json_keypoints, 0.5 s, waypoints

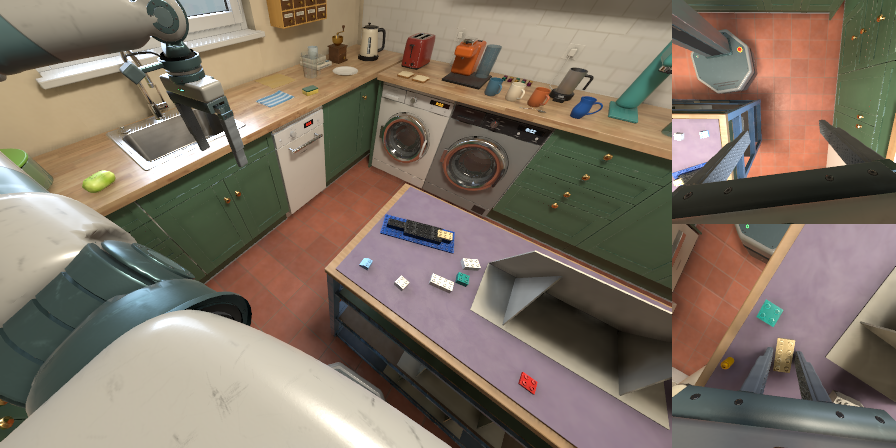R 382 -630 885, -1 0 -100, 95 31 -1, 41. L 400 542 1205, 0 0 -100, 0 100 0, 128. Base. Camera 118 39 1529, 54 32 -77, 51 -86 0
{"right": {"points": [382.9, -629.5, 1005.2, 353.3, -639.3, 885.4, 411.0, -620.7, 885.0]}, "left": {"points": [399.8, 542.1, 1324.7, 399.5, 616.0, 1204.6, 399.7, 468.0, 1204.7]}, "base": [0.0, 0.0, 0.000]}

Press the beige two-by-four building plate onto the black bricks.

{"right": {"points": [382.8, -630.1, 1002.0, 353.2, -639.9, 882.2, 411.0, -621.4, 881.8]}, "left": {"points": [399.9, 542.0, 1324.7, 399.5, 615.9, 1204.7, 399.8, 467.9, 1204.8]}, "base": [-0.1, -0.1, 0.000]}
